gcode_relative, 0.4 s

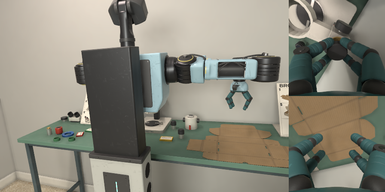R 378 -461 960, 0 0 -100, 34 94 0, 50, tips 19 -33 131, 19 33 131, -19 33 131, -19 -32 131. L 582 51 978, 2 -2 -100, 91 42 1, 9, tips 19 13 129, 19 -13 129, -19 -18 130, -19 19 131. Base. Camera -753 -345 1262, 92 33 -20, 32 -94 -7

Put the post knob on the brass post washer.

T1 G91 G1 X0.1 Y0.3 Z0.1 A0.0 B0.0 C0.0 S49.5
T2 G91 G1 X1.3 Y-0.8 Z-0.4 A0.2 B0.0 C-41.2 S0.0
